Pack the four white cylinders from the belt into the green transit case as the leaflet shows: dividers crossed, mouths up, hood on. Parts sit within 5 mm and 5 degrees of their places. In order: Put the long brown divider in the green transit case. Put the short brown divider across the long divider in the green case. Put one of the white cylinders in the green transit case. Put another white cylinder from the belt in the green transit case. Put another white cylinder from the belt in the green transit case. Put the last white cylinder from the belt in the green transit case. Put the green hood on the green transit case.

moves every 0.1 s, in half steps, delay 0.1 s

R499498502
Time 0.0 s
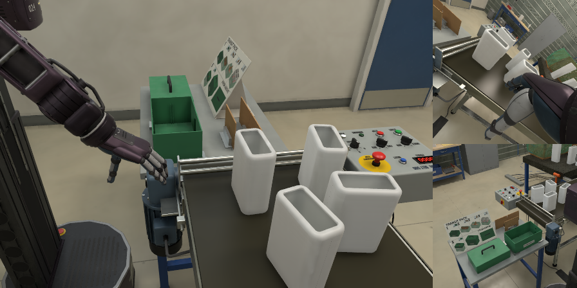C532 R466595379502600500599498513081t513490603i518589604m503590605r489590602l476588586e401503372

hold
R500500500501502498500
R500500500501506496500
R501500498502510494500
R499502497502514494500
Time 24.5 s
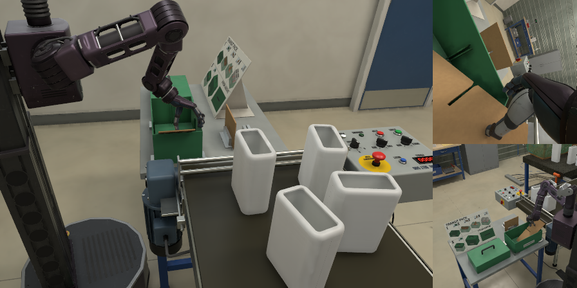C532 R484636504520591463595491530068t514493602i517573606m503574605r489575602l477576591e473546475

R508496482499508504500t498509500i500505499
R508496475499510504500t497507500
R509494471499512504500t496505500i500505499
R508492469498512506500t496504500i500501500
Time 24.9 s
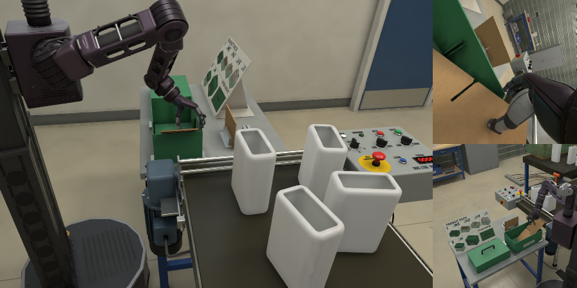C532 R485635501515591462597494524061t515502603i518577605m503574605r489575602l477576591e473545472

R507492471498512506500t496503500i500497500
R503490476498510506500
R502490482498510506500t499502500
R501492484498508506500
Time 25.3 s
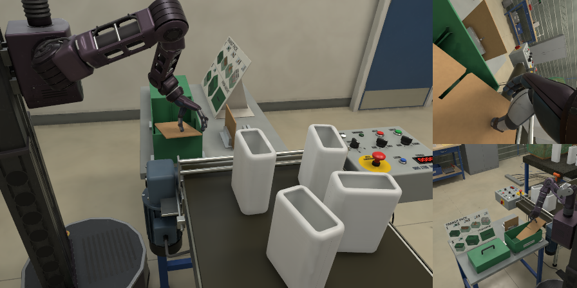C532 R487633495508591460599499517057t511505603i518575605m503574605r489575602l477576591e473543467

Rt500501500
R499498496500502500500t501500501
hold
Rt501500501
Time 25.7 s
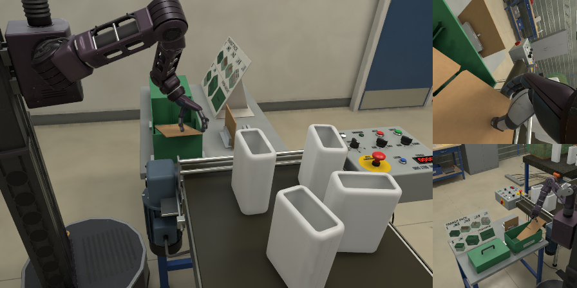C532 R487633493505591459599501513056t511506604i518575605m503574605r489575602l477576591e473542464

hold
R497500501501500504500t501499500
R500504500503500516500t502499500
R502506501502502526500t502498500e506510460
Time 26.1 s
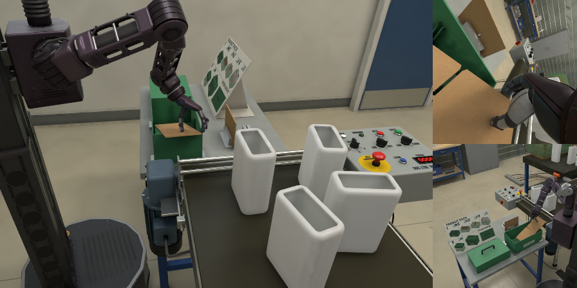C532 R487633493503591460599503513056t512506604i518575605m503574605r489575602l477576591e473542464

R504510499498504533500
R504512499495506536500
R504512501492508537500t500499500
R504510501490512537500
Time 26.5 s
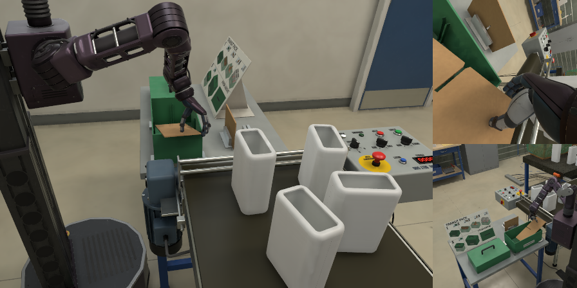C532 R489635492481589459596525510058t513504604i518575605m503574605r489575602l477576591e474544458

R503512499490514537500
R501510498490514537500
R499510496490514537500t499500500
R499510497491514535500
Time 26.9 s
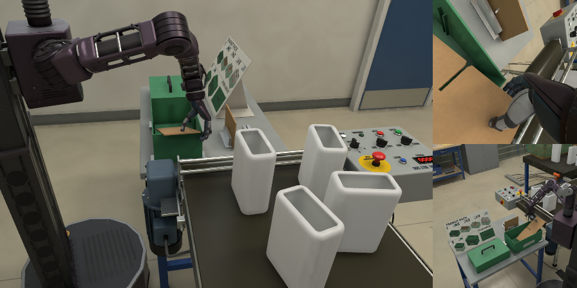C532 R489638492455578456587549499058t513504604i518575605m503574605r489575602l477576591e476549458

R497510497492514533500
R496508499493512527500
R496506499495510523500
R498504499495506515500t499501500
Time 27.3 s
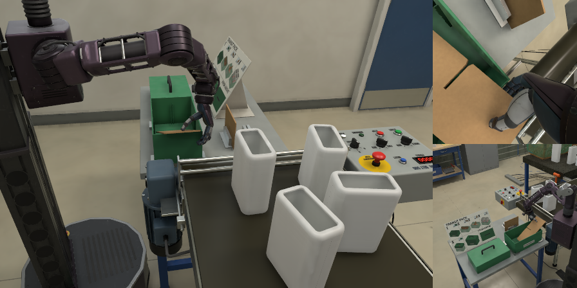C532 R489640491437565457575565489059t513503604i518575605m503574605r489575602l477576591e478556460

hold
R498500499499500502500
hold
hold
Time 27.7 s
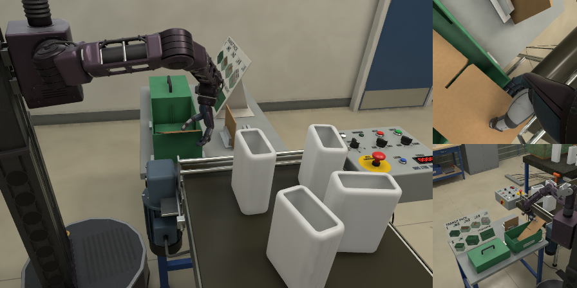C532 R489640491432559458570570486059t512503604i518575605m503574605r489575602l477576591e478559460

R497500501
Rt500505500i500495500m500496500r500496500l500497501
R496498501t501509501i500494501m500498500r500494500l500494501
R494496500t501509500r500494500
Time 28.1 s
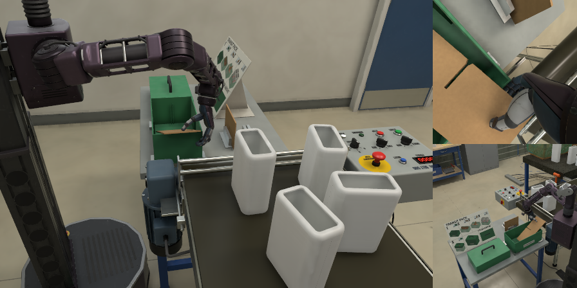C532 R489640491432560458570570486057t512504604i518574605m503574605r489574602l477576591e478559460

R492494499t500508500i500496500m500498500r500495500l500494500
R489492501t500506499i500496499m500497499r500496500l500496500
R489488501t500505499i500496499m500496499r500496500l500496500
R489486503t500506499i500496500m500495500r500495500l500496500
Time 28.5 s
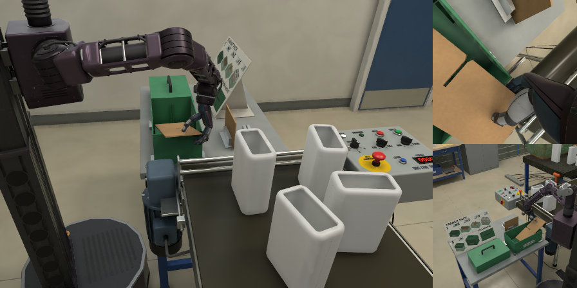C532 R488639491432560458570570486042t513514604i518567605m503570605r489567602l477568592e478558460

R487480507i500496500m500496500r500495500l500496500
R484474510t500504500i500496500m500496500r500496500l499496500e495478503
R479468512t500505500i500496500m500496500r500496500l499496500e494472506
R475462513i500496500m500496500r500497500
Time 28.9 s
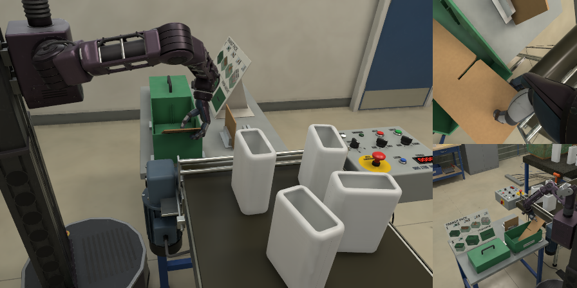C532 R486635492432560458570570486032t513519604i518562605m504565605r489561602l477563592e477555460

R472462514t500506499i500495500m500496500r500496500l500497500
R475466513t499502501m500496501r500495500l500495500e492472506
R475470511t499501501i500496501m500496501r500495500l500495500e491472508
R477476507t499501501i500496500m500496500r500495500l500495500
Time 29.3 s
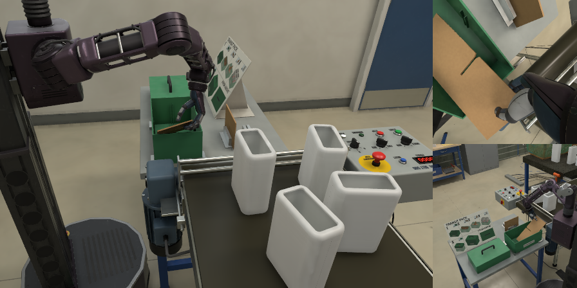C532 R481628495432560458570570486022t513524604i518557605m504560605r489556602l477558592e476550460

R484484505t500503500i500496500m500494500r500495500l500494500
Rt500504500i500494500m500494500r500495500l500494500
Rt500504500m500495500r500495500l500494500
Rt500504500i500495500m500494500r500495500l500494500
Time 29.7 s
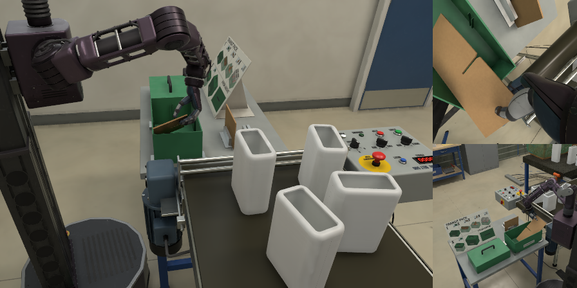C532 R478626495432560458570570486014t513526604i518552606m504554606r489550602l477551592e475546461

Rt500505500i500494500m500494500r500495500l500494500
Rt500505500i500494500m500495500r500494500l500495500
Rt500505500i500494500m500494500
Rt500502500i500498499m500494500
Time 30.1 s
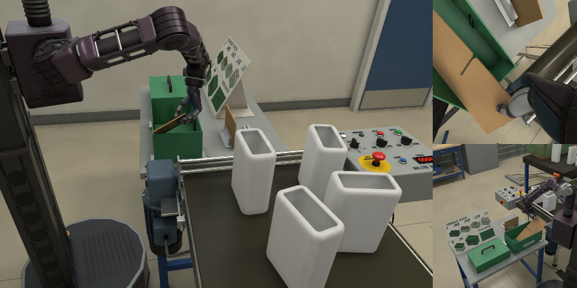C532 R479626495432560458570570486004t513530605i518547606m504547606r489544603l476545592e475546461

Rt500505498i500494498m500499499r500496500l500497500
Rt502519492i499488495m500497497
Rt504530484i498482492m500495496
Rt504533481i498479490m500493496
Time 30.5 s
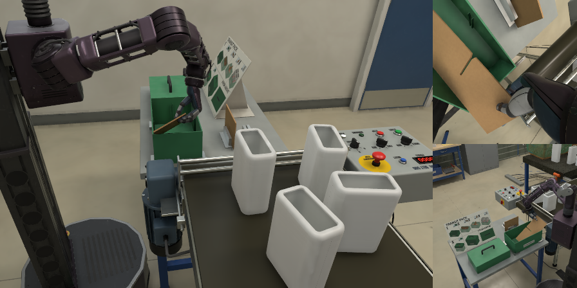C532 R479626495432560458570570486000t513533604i518546606m504544604r489541603l476542592e475547461

Ri498478489r501495497
Rt503530483
R496496499i498478489r502494497
R496478501504498495500
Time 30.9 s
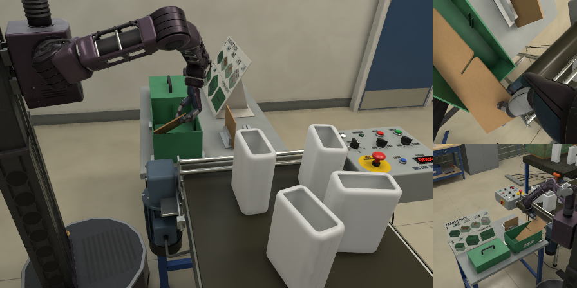C532 R479626495432560458570570486000t513534604i517546606m503543604r489540602l477541592e475547461

R496458501508496488500
R493446502512496481500
R492446506516494476500
R493456508519492473500
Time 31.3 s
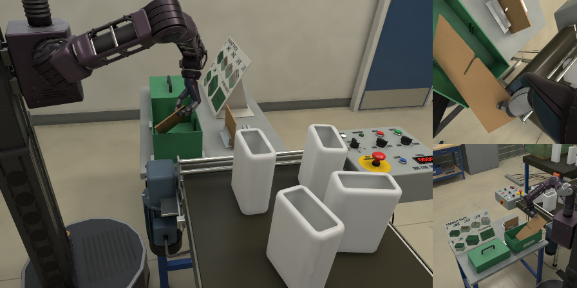C532 R478618495439568460576564492000t514534604i517546606m503543604r490539602l477541592e473541457

R493466510520490471500e474456471
R493472510520492469500
R491472510521492467500
R491472508523490467500
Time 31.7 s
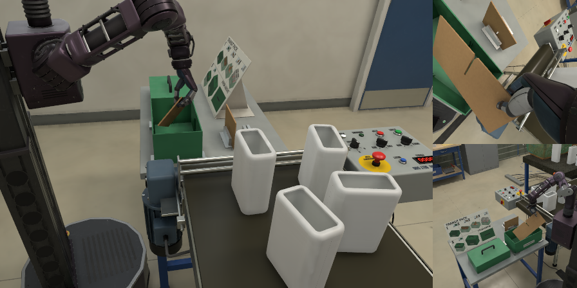C532 R477611497457584467588547505000t514534604i517546606m503543604r490539602l477541592e468532451

R491472508523490467500e483480461
R491472508523490467500t501530483i498477488r500497498e490494459
R493472510523492467500e491496463
R489476515523492467500
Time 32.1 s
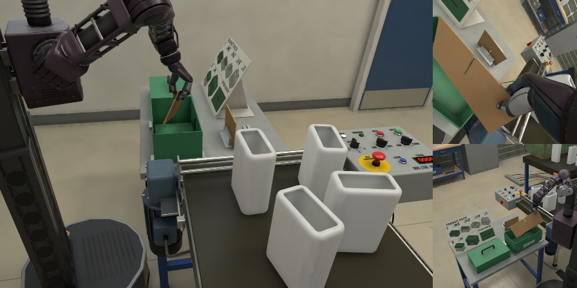C532 R476606499479596479595524517000t514534604i518546606m503543604r490539602l477541592e464528444

R486478525523492467500
R480488544520492469500
R473496565517492472500e500484567
R469504578516492476500e499484594
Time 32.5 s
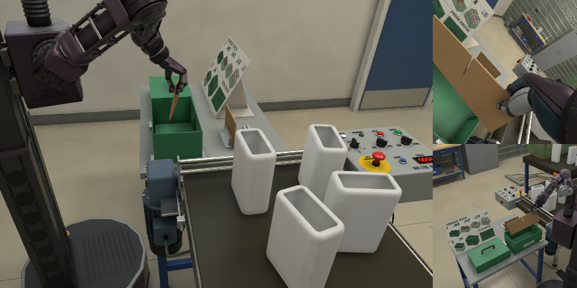C532 R473602505502600494597500524000t514534604i518546606m503543604r489539602l477541592e463526443

R468506582515494480500e497490602
R469508585514494481500e491494608
R471510585512494481500e488502610
R474510576511496485500t500530483e489510593
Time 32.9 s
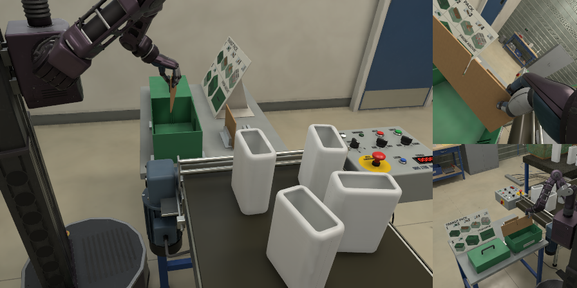C532 R467603521516599503595483528000t514534604i518546606m503543604r489539602l477541592e462524463

R479508560511496487500e492514573
R487506536
R493502515
hold
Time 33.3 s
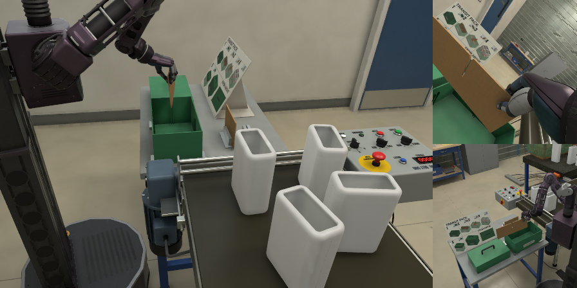C532 R464605532524597509592475529000t514534604i518546606m503543604r489539602l477541592e460525478

hold
hold
Rt499529484r501495498
B499499496
B495497483
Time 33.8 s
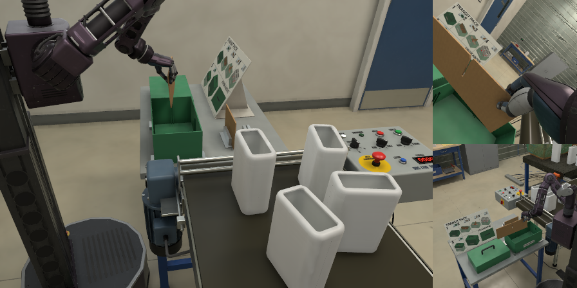C532 R464605531524597509592475529000t514534604i518546606m503543604r489539602l477541592e460526479

R498498499r501498499 B489494465
B485491451
B483490445
Rr502496498 B485491452
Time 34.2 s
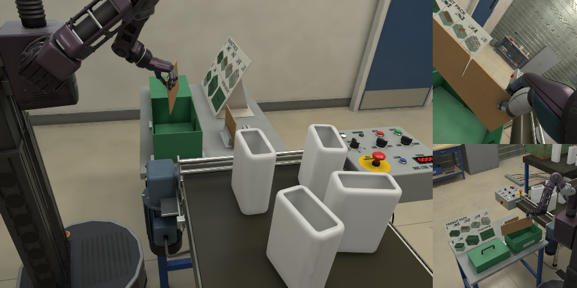C532 R465605516524597506595475518000t513534604i518546606m503543604r489540602l477541592e456526466

B489493466
Rt499529484r502495497 B495497484
Ri497477488r501494497
hold
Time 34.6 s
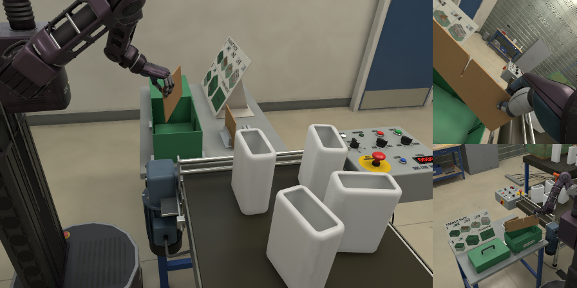C532 R464604503525597505596475510000t513534604i518546606m503543604r490540602l477541592e450526453

hold
hold
R496498499501500498500
hold
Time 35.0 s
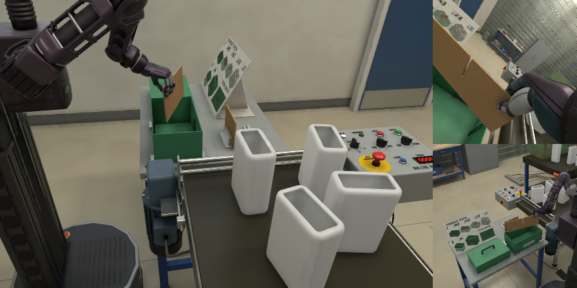C532 R465605504525597504596475510000t513534604i518546606m503543604r489539602l477541592e451526453

hold
R499500502
hold
hold
R501512498506496506500
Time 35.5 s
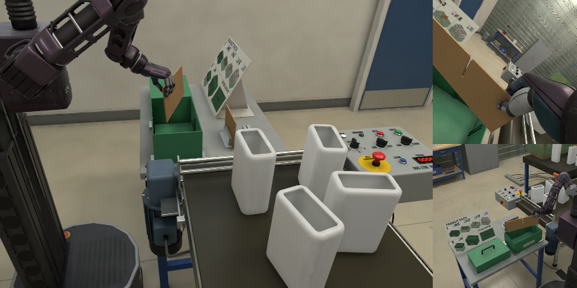C532 R465605504526597505596474510000t513534604i518546606m503543604r489539602l477541592e451526453

R504524495512494510500t498529484m501494497r502495498
R504534493513494511500
R503536497510496507500
R500538500
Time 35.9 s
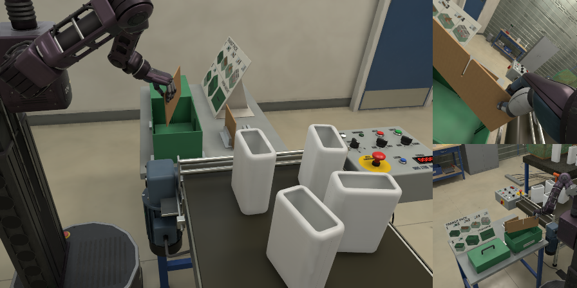C532 R465610503520597512597479512000t513534604i518545606m503543604r490540603l477541592e454530449

R501538503502498501500
R508532502500492500500e512524502
R514524502500482500500t498529484r501494496e509514486
R523514501500474500500e507510464
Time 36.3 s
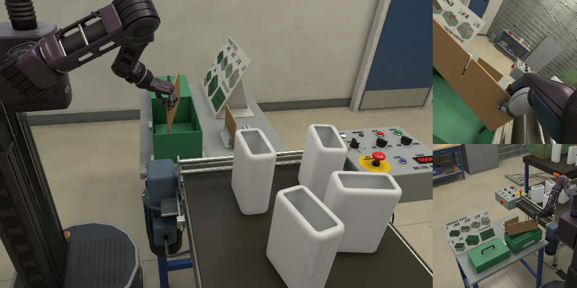C532 R467617503518597514597480515000t513534604i518545606m503543604r490540603l477541592e458536449

R525510502500470500500e511518447
R525506502500472500500e509522446
R520504502500478500500e508520454
R510500503500486500500
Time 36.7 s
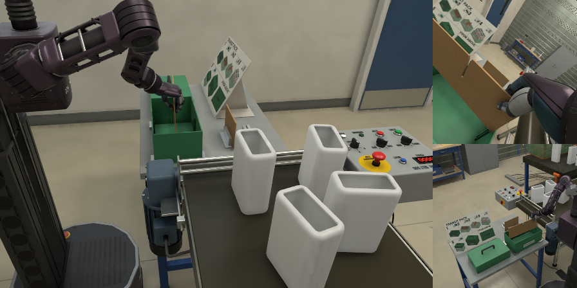C532 R472619504515597517592480533000t513534604i518545606m503543604r490539602l477541592e459539440

hold
hold
hold
hold
R500502500
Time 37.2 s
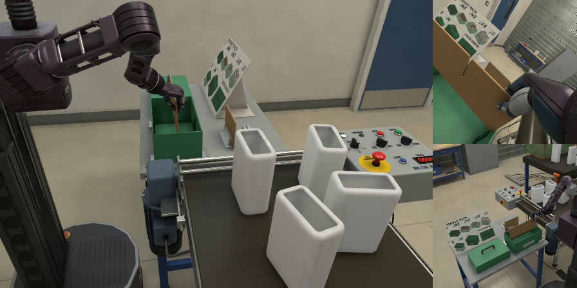C532 R473619504514597517591480537000t513534604i518545606m503543604r490539602l477541592e460541437

R498506499503500499500t497529484i498476487r501495497
R497510501e507520490
R497512501502502501500e509526490
R497512501e509524492
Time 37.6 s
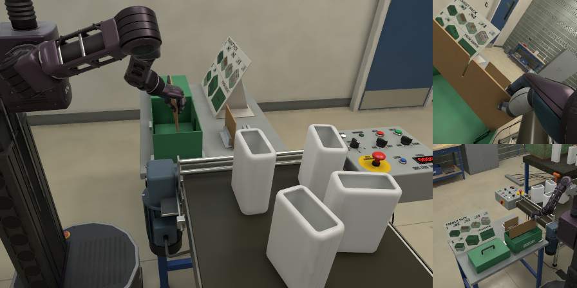C532 R473620504514597519591480537000t512534604i517545606m503543604r489540602l477541592e461543436

R499512502e508520494
R497512501e506518495
R497510501e506520495
R497512501e506520494
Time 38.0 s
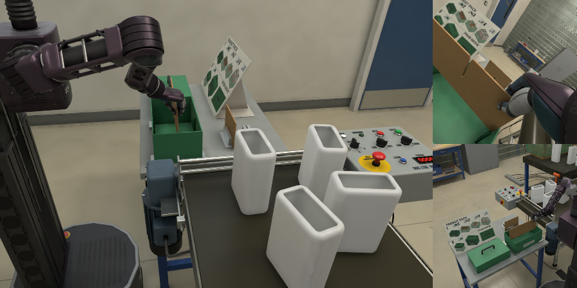C532 R473623504514597519591480536000t512534604i517545606m503543604r489540602l477541592e462547435

R497512503e508520496
R497510503
hold
hold
